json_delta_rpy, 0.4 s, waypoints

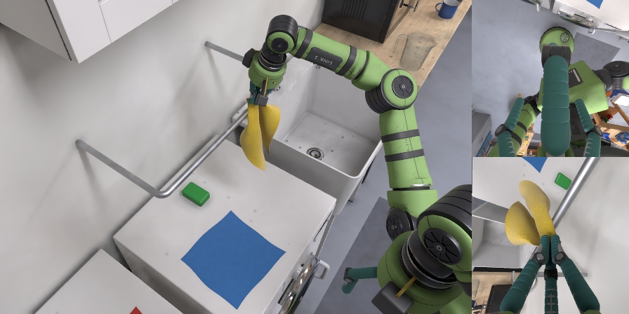R 352 -613 1353, 19 -19 -96, 95 27 14, 4. L 284 -14 1492, 0 0 -100, 0 -100 0, 102. Camera 521 117 2033, -10 -62 -78, -99 16 0

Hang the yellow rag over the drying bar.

{"right": {"position": {"x": 52.7, "y": -49.3, "z": -40.0}, "rotation": {"roll": 0.5, "pitch": 0.7, "yaw": 0.0}, "grip": 0.06}, "left": {"position": {"x": 2.1, "y": -0.8, "z": -0.4}, "rotation": {"roll": 0.0, "pitch": 0.1, "yaw": 0.0}}}
